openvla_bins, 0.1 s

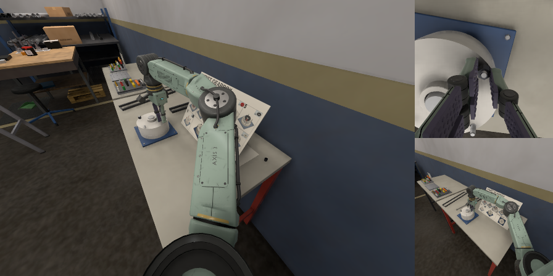R -223 -98 695, -1 74 67, 68 50 -54, 13. Base. Head -8 42. Camera 490, 0 -74 -67

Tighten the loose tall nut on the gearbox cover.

128 128 128 128 128 128 0 128 128 128 128 128
